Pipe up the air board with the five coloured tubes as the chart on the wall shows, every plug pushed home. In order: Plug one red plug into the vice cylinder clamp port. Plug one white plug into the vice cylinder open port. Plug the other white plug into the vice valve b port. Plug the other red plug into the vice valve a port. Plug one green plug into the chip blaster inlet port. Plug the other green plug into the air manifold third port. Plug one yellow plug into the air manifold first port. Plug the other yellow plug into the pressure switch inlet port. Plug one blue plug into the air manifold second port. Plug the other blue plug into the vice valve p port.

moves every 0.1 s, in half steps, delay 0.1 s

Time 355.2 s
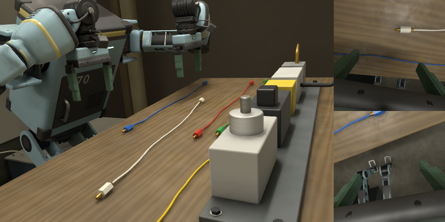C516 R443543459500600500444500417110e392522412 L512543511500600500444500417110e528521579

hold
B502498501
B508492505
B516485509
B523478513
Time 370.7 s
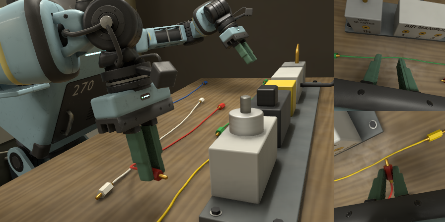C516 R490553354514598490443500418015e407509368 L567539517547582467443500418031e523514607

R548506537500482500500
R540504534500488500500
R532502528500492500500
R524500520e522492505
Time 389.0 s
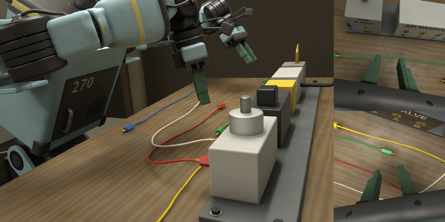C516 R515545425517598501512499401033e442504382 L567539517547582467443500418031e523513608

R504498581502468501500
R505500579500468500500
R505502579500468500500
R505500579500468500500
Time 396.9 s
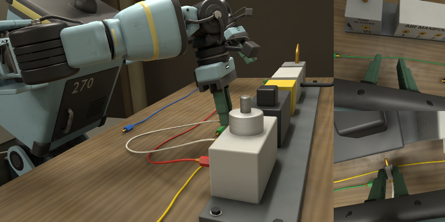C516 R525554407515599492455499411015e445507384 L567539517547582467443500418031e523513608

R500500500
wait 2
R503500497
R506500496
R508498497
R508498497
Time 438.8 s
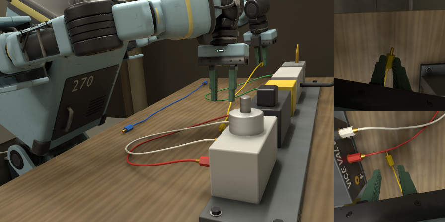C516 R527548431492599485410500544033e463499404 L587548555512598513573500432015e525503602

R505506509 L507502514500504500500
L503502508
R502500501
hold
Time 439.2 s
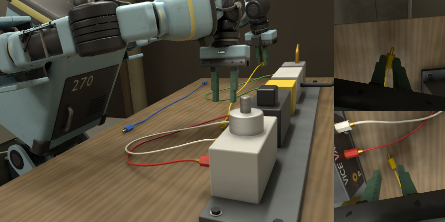C516 R528549433492598485410500544033e464500405 L589549559512598513571500430015e525504603

hold
hold
R497512501500498500496
R497526501500494500500
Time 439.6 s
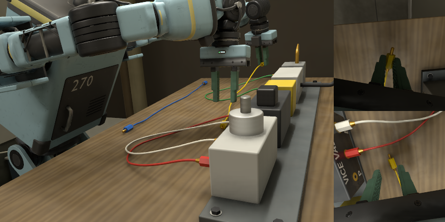C516 R528550433492599485410500544030e464501405 L589549559512598513571500430015e525504603

R499536502500490500500 L500500500
R499542502500488500500
R497544503500486500500
R495542502500488500500
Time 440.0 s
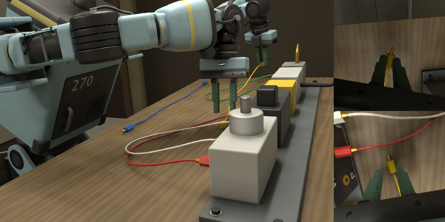C516 R528559433494598484407500536029e464505404 L589549559512598513571500430015e525504603

R495536502500490500500
R497530501500492500500
R499516502
R500504500500498500500
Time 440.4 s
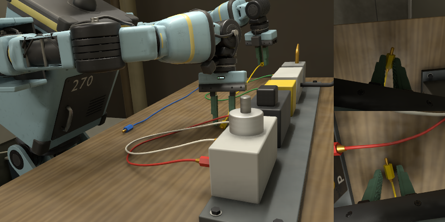C516 R527565434494598483405500531029e463509403 L589549559512598513571500430015e525504603

hold
hold
R500500500500500500472
hold
hold
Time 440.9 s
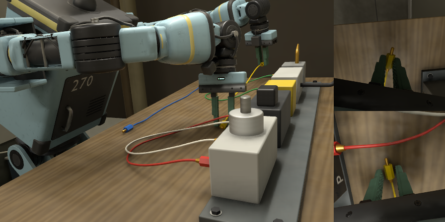C516 R527565434495598483405500530016e463509403 L589549559512598513571500430015e525504603

hold
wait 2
R500496500 L499500497500504500500
R500488500500498500500 L498498495500506500500
R501478503500494500500 L494498487500508500500
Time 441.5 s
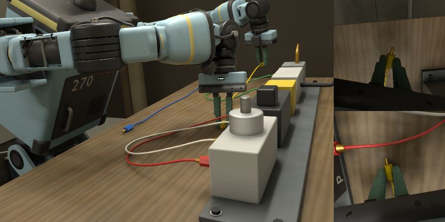C516 R527564434495598483405500530015e463508403 L589549559512598513570500429015e525504604

R503470503500488500500 L493496480500512500500
R507464505500482500500 L489498474500518500500
R508466507500476500500e504474506 L487496469500522500500
R511474511500472500500 L487498462500526500500e503494493
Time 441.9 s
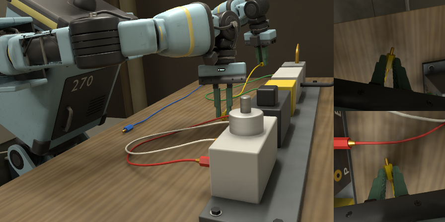C516 R528558435497598483402500520015e464504404 L587548554514598511562500422015e525504603

R512480513500470500500 L486498460500528500500
R516484515500468500500 L486494455500528500500
R513496516501468503500 L483504456499528502500
R515490517500468500500 L485498457498528499500
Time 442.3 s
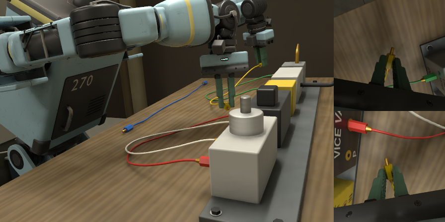C516 R530554438500598483400499496015e465501407 L584548545516598509545501411015e526503600

R515492517501468498500 L485500457500528500500
R515494517501468498500 L485500457500528500500
R516496515500470500500 L484502455500528500500
R517498518500470500500 L484502455500528500500
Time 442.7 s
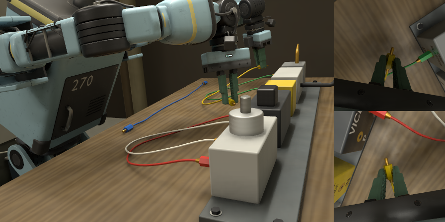C516 R534552441505599484404500473015e466501409 L580548536517598505525500403015e528503597

R514498519500468500500 L486502455500528500500e508494480
R514498519500468500500 L488502456499528502500
R515498517500468500500 L486500455500528500500
R515502517500468500500 L486502455500528500500
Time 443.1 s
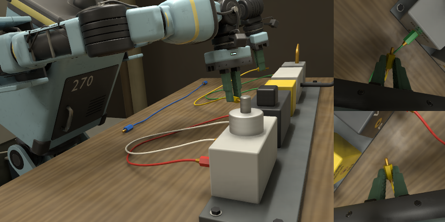C516 R537552445508599485413500451015e468501411 L577548526517598501504500400015e530502592

R515504517500470500500 L486504454500528500500
R517504518500470500500 L486506454500528500500
R519502518500468500500 L485506453500528500500
R519502518501468498500 L485508453500528500500e507498473
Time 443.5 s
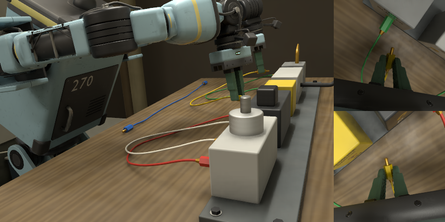C516 R540553448511599487425499434015e469502414 L574549517518598498485501401015e531503588

R517502518501470498500 L486510454500528500500
R517504518500470500500 L489512452498526499500
R517508516500472500500 L492518456499524502500
R520502510500478500500 L500512461500518500500
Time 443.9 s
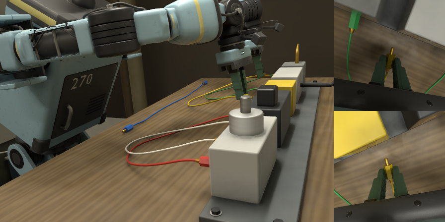C516 R544554453514599490445500417015e471503418 L571552506517598494463500407015e533504580

R520504504500484500500 L506512470500512500500
R518504503500490500500 L507510481498508499500
R513502501500494500500 L506506491
R506500500
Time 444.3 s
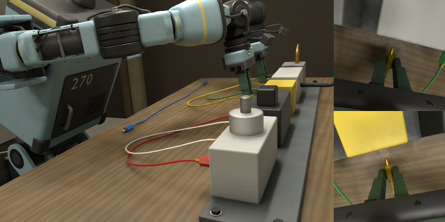C516 R548554453515599492454500411015e472504421 L572554500516598492455500411015e534505576

hold
hold
R503500499 L500500500
R506500496
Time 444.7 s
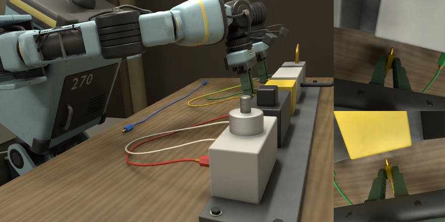C516 R549554453515599492455500411015e472504421 L572554500516598492455500411015e534505576

R508500497
R510500497
R510500497
R508500497
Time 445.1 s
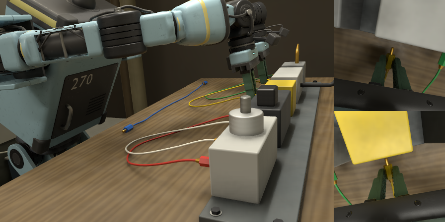C516 R551554453515599492455500411015e473504423 L572554500516598492455500411015e534505576

R506500496
R506500496
R509500495
R509500495
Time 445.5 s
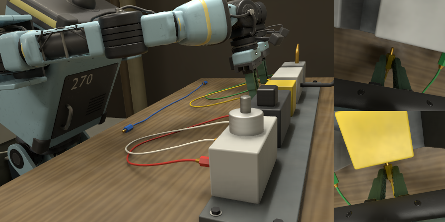C516 R552554452515599492455500411015e473504424 L572554500516598492455500411015e534505576

R509502495
R509502493
R511502494
R511502494
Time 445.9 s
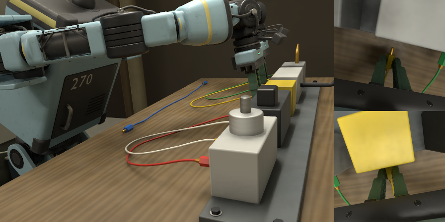C516 R553554451514599492455500411015e474504426 L572554500516598492455500411015e534505576

R511502494499500497500
R512502492
R512502492
hold
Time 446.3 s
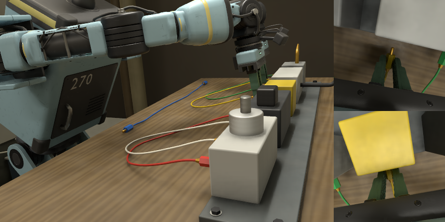C516 R554554451514599492455500411015e474504427 L572554500516598492455500411015e534505576

R505500498
R503500499
R501500498
R498500499
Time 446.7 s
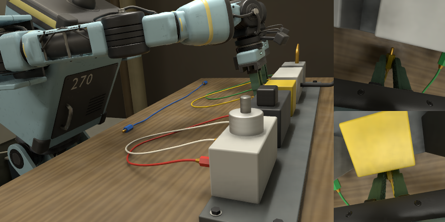C516 R554554451515599492455500411015e474504427 L572554500516598492455500411015e534505576

hold
hold
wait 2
R498500499499500502518
hold
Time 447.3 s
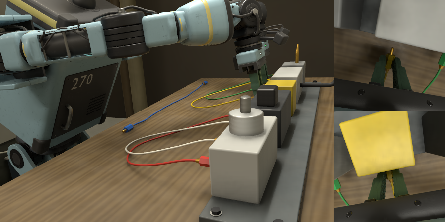C516 R554554451515598492455500411015e474504426 L572554500516598492455500411015e534505576

hold
hold
hold
hold
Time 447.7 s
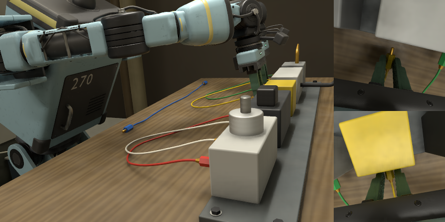C516 R554554451515599492455499411033e474504426 L572554500516598492455500411015e534505576

hold
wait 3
L503500499
L506500496
L509500495
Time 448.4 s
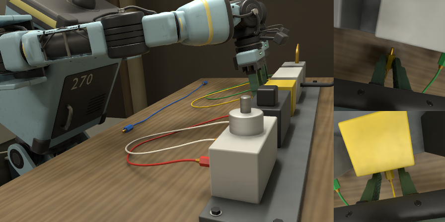C516 R554554451515599492455499411033e474504427 L573554500516598492455500411015e534505575

L509500495
L509498495
L510498496
L510500497
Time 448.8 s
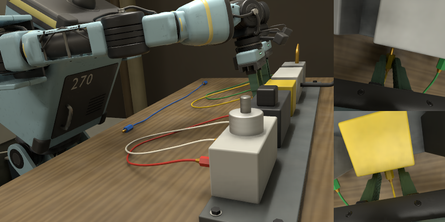C516 R554554451515599492455499411033e474504427 L575554499516598492455500411015e534505573

L508500497
L508500497
L508502497
L509502495
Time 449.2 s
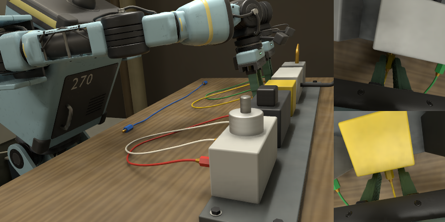C516 R554554451515599492455499411033e474504427 L576554498516598492455500411015e534505572

L510502496
L510502496
L510502496
L511500494
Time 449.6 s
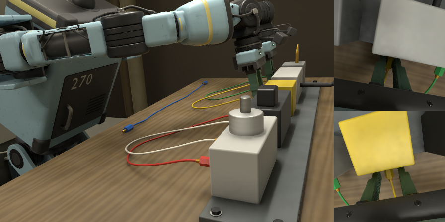C516 R554554451515599492455499411033e474504427 L577554498515599492455500411015e535505571

L514500493
hold
hold
L503500497
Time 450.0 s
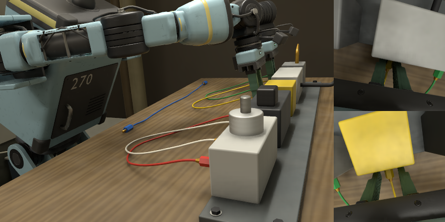C516 R554554451515599492455499411033e474504427 L578554497515599492455500411015e535505570

L501500498
L498500499
L497500501
hold
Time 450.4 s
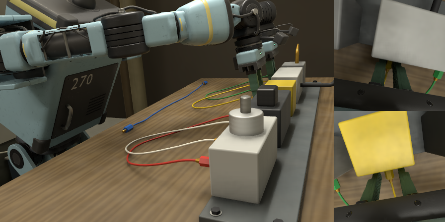C516 R554554451515599492455499411033e474504427 L578554497516598492455500411015e535505570

hold
L497500501502500501518
hold
hold
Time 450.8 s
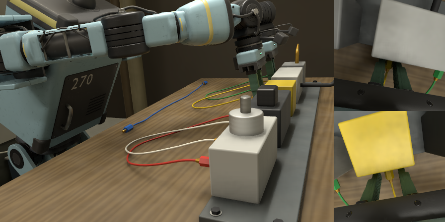C516 R554554451515599492455499411033e474504427 L578554497516598492455500411030e535505570

hold
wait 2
R499494502 L500494500
R497488501 L499488502
R497476503 L495476502
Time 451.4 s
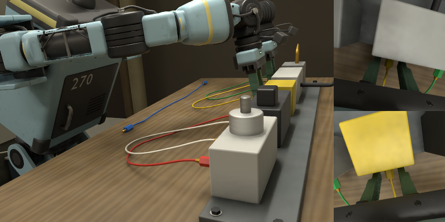C516 R554553451515599492455499411033e474504427 L578553497516598492455500411033e535505570

R493468501501504498500 L491466505500498500500
R481462503501508498500 L482460512500492500500
R470464501500514500500 L473462519500484500500
R456476491499522502500 L470474527500478500500
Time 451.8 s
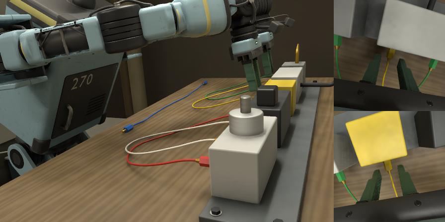C516 R550546451515598491450500414033e473500423 L574545500517598493461500408033e534502574

R445490480500528500500 L472488532500472500500
R441496470502530501500 L476496533500470500500
R438498466502532501500 L475496535500468500500
R438498466500532500500 L475498535500468500500
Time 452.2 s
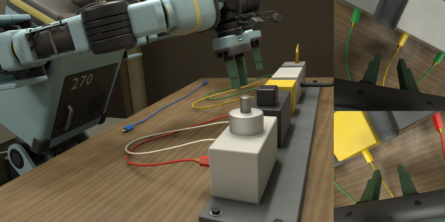C516 R538544446513598488432500427033e467500410 L568543507518598497482500402033e533501581

R438498466499532502500 L475498535499468502500
R441498465501532503500 L474500537501468503500
R441498465501532503500 L475500535502468501500
R440498467499532502500 L475500535500470500500
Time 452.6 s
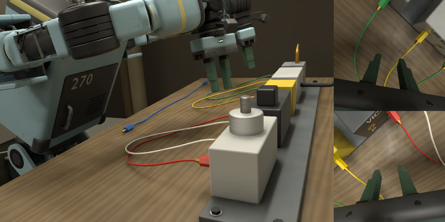C516 R525543438509599486416500445033e459500399 L563543515518598501506500400033e531502587

R442496468500532500500 L473498534500470500500
R441498470500530500500 L471500534500468500500
R439500469500530500500 L470500531500468500500
R438504473501532503500 L468502530501468503500
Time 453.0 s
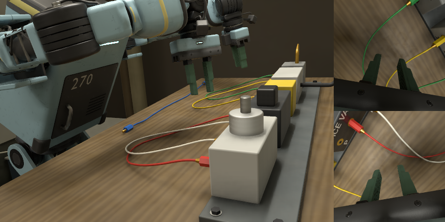C516 R512543431506598483406500466033e451501390 L557543522518598505529500404033e529502593

R439504475501532503500 L466502530501468503500
R439506475499532502500 L466504530500468500500
R437508475500532500500 L466508530500470500500
R436512476500532500500 L466510530500470500500
